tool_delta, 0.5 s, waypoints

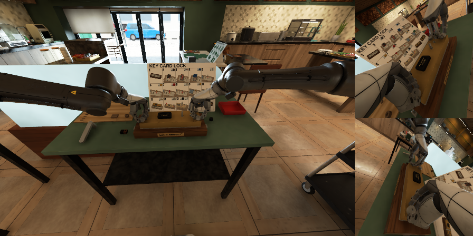R 103 347 458, 1 100 0, -95 1 32, 16, tips 16 34 134, 26 67 136, 7 66 135, -11 45 61. L -169 348 444, -1 100 0, -54 -1 -84, 17, tips 16 -32 134, 26 -65 136, 6 -65 135, -11 -45 62. Base. Camera 443, 0 62 79, 100 0 0

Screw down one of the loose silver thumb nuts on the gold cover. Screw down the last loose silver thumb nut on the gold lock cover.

R501500501499501583485t500517495i499489496m500493498r500502499 L498500501501500583484t501485495i498510496m500507497r500498499 B500500500
